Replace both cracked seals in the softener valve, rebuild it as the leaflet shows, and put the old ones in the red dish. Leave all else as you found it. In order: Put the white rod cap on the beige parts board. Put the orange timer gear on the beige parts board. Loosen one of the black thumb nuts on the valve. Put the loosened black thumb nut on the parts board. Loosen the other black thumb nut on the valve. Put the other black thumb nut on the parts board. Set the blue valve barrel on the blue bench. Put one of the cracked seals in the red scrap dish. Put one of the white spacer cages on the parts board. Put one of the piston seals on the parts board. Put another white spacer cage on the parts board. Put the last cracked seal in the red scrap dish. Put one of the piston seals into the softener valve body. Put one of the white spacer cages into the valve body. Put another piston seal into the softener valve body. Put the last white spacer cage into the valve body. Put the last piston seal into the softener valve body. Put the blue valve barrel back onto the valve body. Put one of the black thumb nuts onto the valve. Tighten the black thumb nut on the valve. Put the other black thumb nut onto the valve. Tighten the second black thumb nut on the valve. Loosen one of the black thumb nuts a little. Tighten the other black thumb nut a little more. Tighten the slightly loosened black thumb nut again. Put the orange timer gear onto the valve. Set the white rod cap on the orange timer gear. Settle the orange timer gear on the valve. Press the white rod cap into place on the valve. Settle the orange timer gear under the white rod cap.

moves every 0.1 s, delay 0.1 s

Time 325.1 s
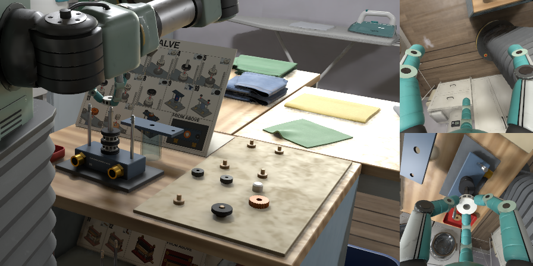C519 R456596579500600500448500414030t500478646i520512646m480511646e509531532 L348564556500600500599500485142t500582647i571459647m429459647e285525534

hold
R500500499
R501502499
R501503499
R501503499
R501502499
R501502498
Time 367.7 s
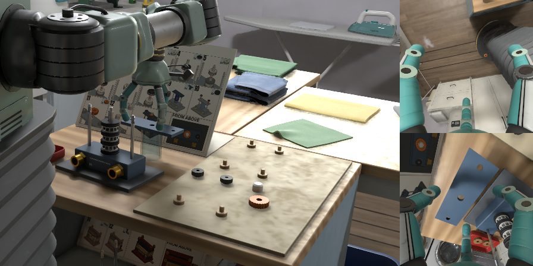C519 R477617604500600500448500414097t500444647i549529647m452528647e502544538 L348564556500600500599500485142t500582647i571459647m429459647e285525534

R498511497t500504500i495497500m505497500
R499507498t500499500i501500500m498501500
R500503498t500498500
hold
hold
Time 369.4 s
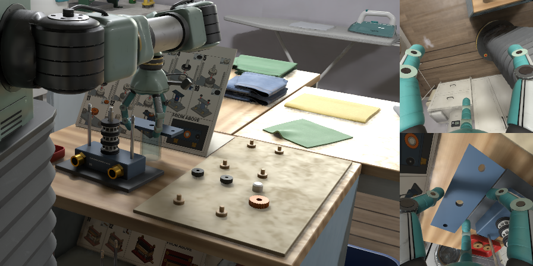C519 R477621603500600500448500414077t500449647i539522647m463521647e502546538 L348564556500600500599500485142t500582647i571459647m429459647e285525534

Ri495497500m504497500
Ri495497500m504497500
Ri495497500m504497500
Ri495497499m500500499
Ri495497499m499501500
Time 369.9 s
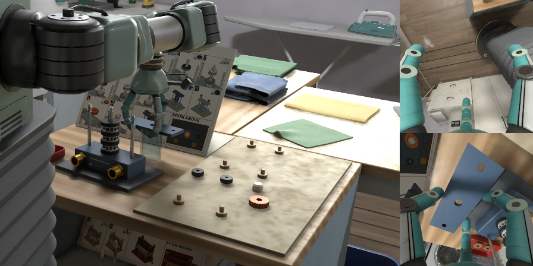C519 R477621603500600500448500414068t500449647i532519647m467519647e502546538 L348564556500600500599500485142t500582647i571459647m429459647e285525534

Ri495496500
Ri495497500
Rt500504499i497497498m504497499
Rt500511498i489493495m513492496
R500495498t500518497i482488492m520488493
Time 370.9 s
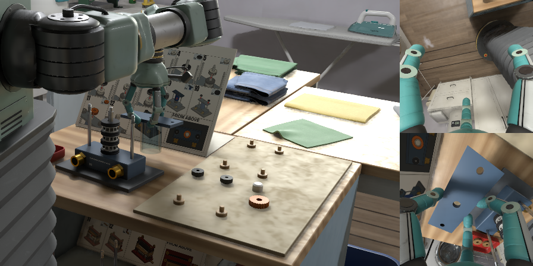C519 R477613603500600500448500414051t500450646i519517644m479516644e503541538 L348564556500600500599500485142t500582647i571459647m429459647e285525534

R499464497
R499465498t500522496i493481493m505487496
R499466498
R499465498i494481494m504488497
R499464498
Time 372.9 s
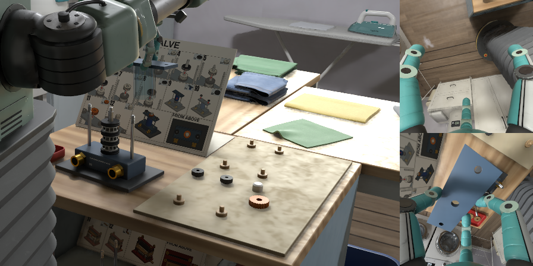C519 R469579594500600501449501414052t500447646i519514645m478513645e506520532 L348564556500600500599500485142t500582647i571459647m429459647e285525534

R480497473
R479497472501499500500
R479497472
R479497473501499501500
R481497476501499501500
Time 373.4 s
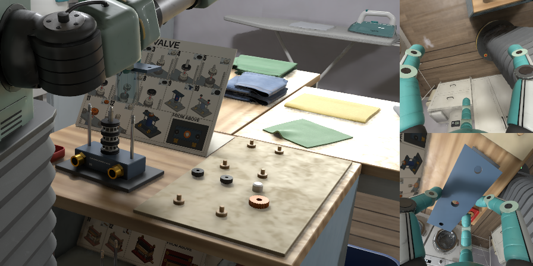C519 R461579582499600503450503414052t500447646i519514645m478513645e510519528 L348564556500600500599500485142t500582647i571459647m429459647e285525534

R484496479
R488497483
R491497486
hold
hold
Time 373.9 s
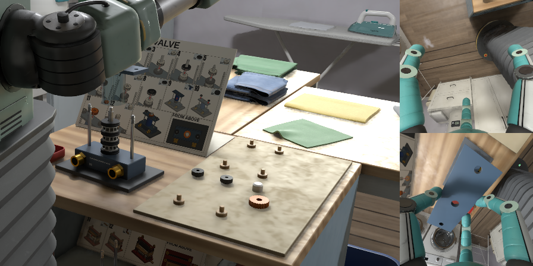C519 R455578575499600504450503413052t500447646i519514645m478513645e511519527 L348564556500600500599500485142t500582647i571459647m429459647e285525534

hold
R501498498501500500500
hold
hold
R500499499
R500501499
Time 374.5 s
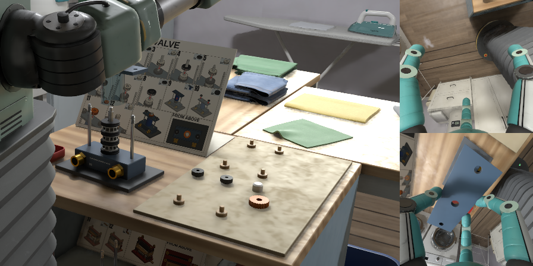C519 R455578574499600505450503413052t500447646i519514645m478513645e511519527 L348564556500600500599500485142t500582647i571459647m429459647e285525534

R500503499
R501504498
R501505498
R501505498
R500505498
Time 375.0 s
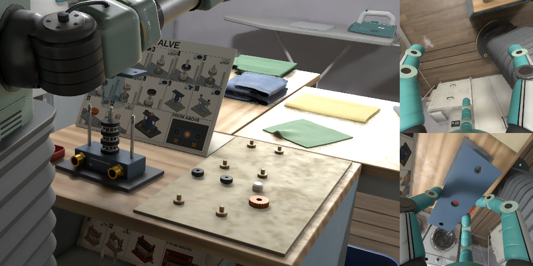C519 R455580575499600505450503413052t500447646i519514645m478513645e511520528 L348564556500600500599500485142t500582647i571459647m429459647e285525534

R500504498
R500505498
R500505498
R500505498
R500504498
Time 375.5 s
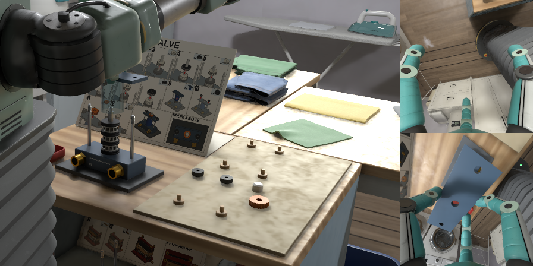C519 R455583574499600505451503413052t500447646i519514645m478513645e512522528 L348564556500600500599500485142t500582647i571459647m429459647e285525534

R501504499
R501505499
R500505499
R500505499
R500504499
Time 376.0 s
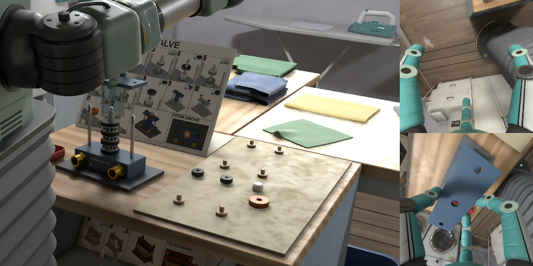C519 R455586574499600505450503413052t500447646i519514645m478513645e512524528 L348564556500600500599500485142t500582647i571459647m429459647e285525534

R500504498
R500503498
R501502498
R501500498
hold
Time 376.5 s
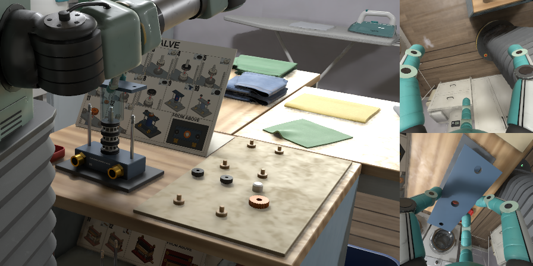C519 R455588574499600505451503413052t500447646i519514645m478513645e512525529 L348564556500600500599500485142t500582647i571459647m429459647e285525534

hold
R500498498500500501500
R501499498500500502500
R501499498501499503500
R501500498
R501500498
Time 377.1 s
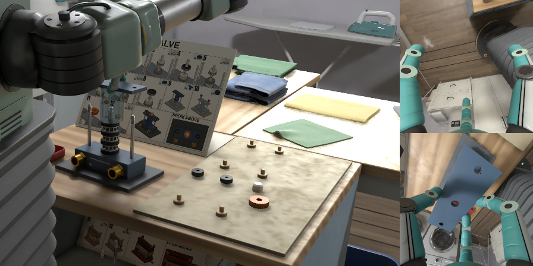C519 R455588574496600505451502413052t500447646i519514645m478513645e514526528 L348564556500600500599500485142t500582647i571459647m429459647e285525534

R500501499500500501500
R500502499
R500502499
R501502498
R501503498
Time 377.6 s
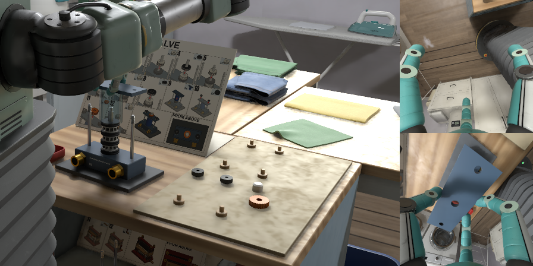C519 R455589574495600505451502413052t500447646i519514645m478513645e514527528 L348564556500600500599500485142t500582647i571459647m429459647e285525534

R500503499
R500503499
R499503498
R500504498
R500504498
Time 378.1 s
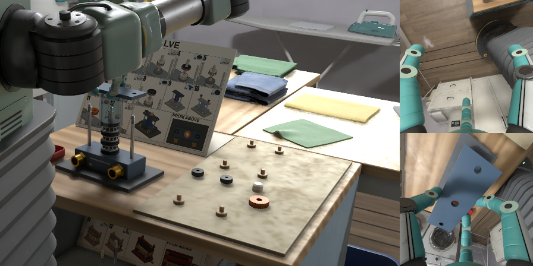C519 R455592574495600505451502413052t500447646i519514645m478513645e514528528 L348564556500600500599500485142t500582647i571459647m429459647e285525534

R501505499
R501504499
R501504499
R500504498
R500505498
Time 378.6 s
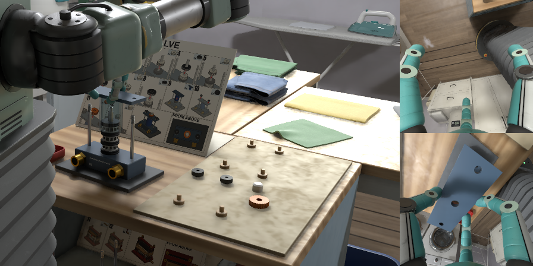C519 R455594574495600505451502413052t500447646i519514645m478513645e514530528 L348564556500600500599500485142t500582647i571459647m429459647e285525534

R500505498
R501504499
R501504499
R501504499
R500505499
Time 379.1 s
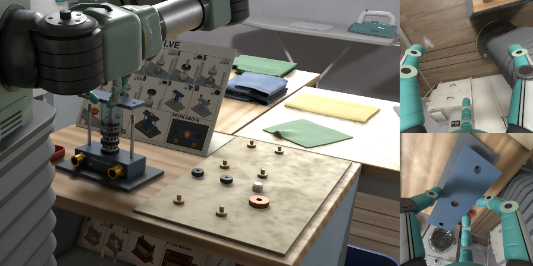C519 R455597574495600505451502413052t500447646i519514645m478513645e514532529 L348564556500600500599500485142t500582647i571459647m429459647e285525534

R500505498
R501505498
R501504498
R500504499
hold
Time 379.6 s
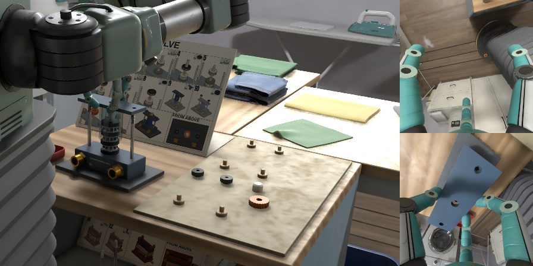C519 R455600574495600505451502413052t500447646i519514645m478513645e514533529 L348564556500600500599500485142t500582647i571459647m429459647e285525534

R500501499
Rt500523496i484492492m515493492
hold
Ri486491493m515493493
Rt500523495i491489494m509490495
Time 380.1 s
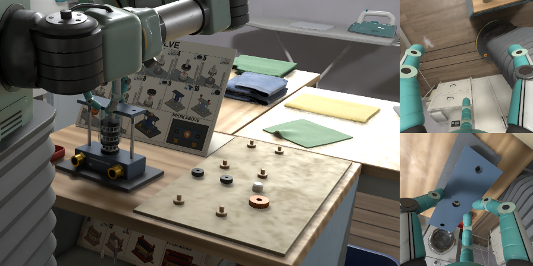C519 R455601574495600505451502413040t500453646i512513642m486513642e514534529 L348564556500600500599500485142t500582647i571459647m429459647e285525534

Ri494488495m506490496
R499498498500500499500t500522496m505489496
R499498499500500497500i495487495
hold
R499499499
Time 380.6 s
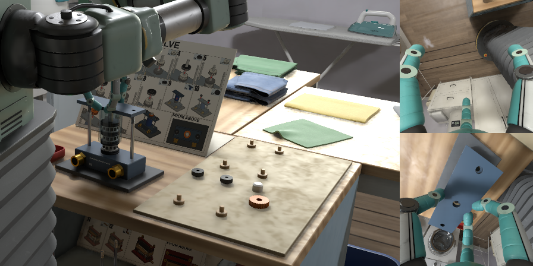C519 R455601574498600505451503413039t500453646i511513642m486512642e513533530 L348564556500600500599500485142t500582647i571459647m429459647e285525534

R500500499m504488496
R501501498
R501502498i497486496m503488496
R501502498
R501502499
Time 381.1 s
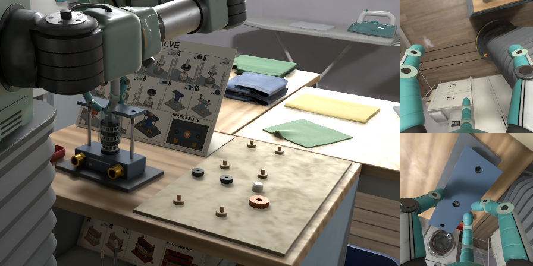C519 R455602574498600505451503413039t500452647i511512642m486512642e513534530 L348564556500600500599500485142t500582647i571459647m429459647e285525534

R500502499i498486496m502488496
R500502499
R500502499
R500502498i499486496m501488497
R500498499
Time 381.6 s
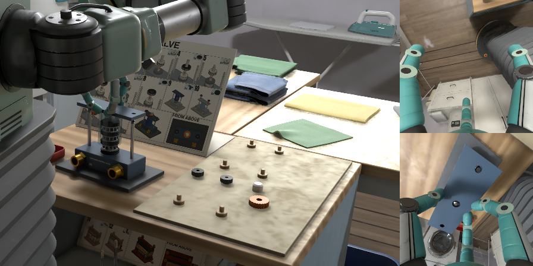C519 R455603574498600505451504413039t500452647i511511642m486511642e513534530 L348564556500600500599500485142t500582647i571459647m429459647e285525534

R500497499
Rt500523495i500486497m500488498
hold
hold
hold
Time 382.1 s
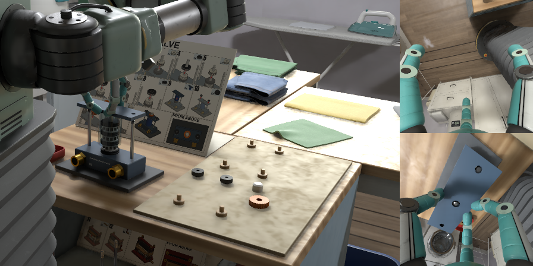C519 R455603574498600505451503413039t500452647i511511642m485511643e513534530 L348564556500600500599500485142t500582647i571459647m429459647e285525534

Ri501485497m500488497
R501498499500501500500
hold
R501498499500501500500i502485497m499487497
R500499499
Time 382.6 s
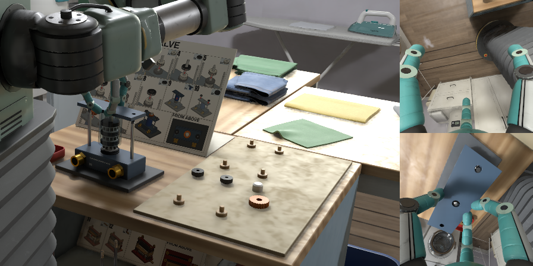C519 R455603574498600505450503413039t500452647i511511643m485511643e513534530 L348564556500600500599500485142t500582647i571459647m429459647e285525534

hold
R500501499
R500501499
R500502499
R500501499
R500501499
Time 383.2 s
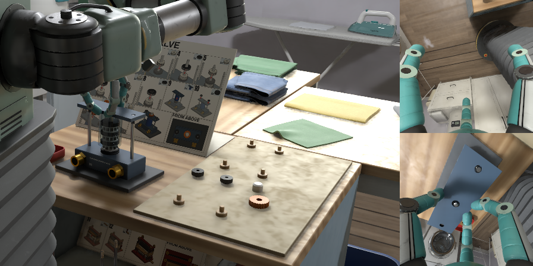C519 R455604575498600505450503413039t500452647i511511642m485511643e513535531 L348564556500600500599500485142t500582647i571459647m429459647e285525534

R500501499
R500502498
R501502498
R501502498
R501502499
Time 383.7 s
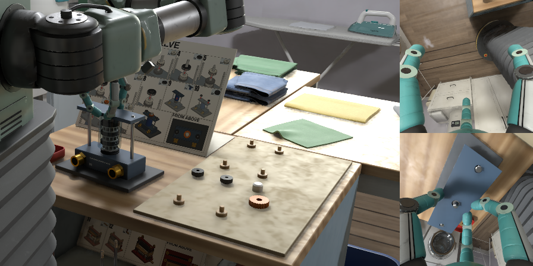C519 R455605574498600505450503413039t500452647i511511643m485511643e513536531 L348564556500600500599500485142t500582647i571459647m429459647e285525534

R500502499
R500501499m498488498
R500501499
R501502499
R501503499
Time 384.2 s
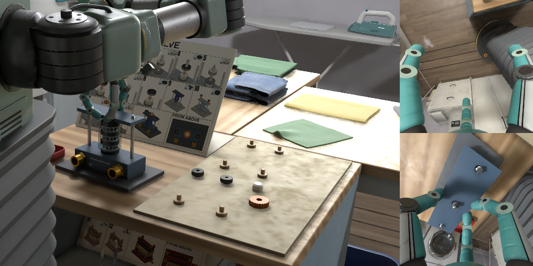C519 R455606575498600505450503413039t500452647i511511642m485511643e513536531 L348564556500600500599500485142t500582647i571459647m429459647e285525534

R501498499
hold
hold
hold
hold
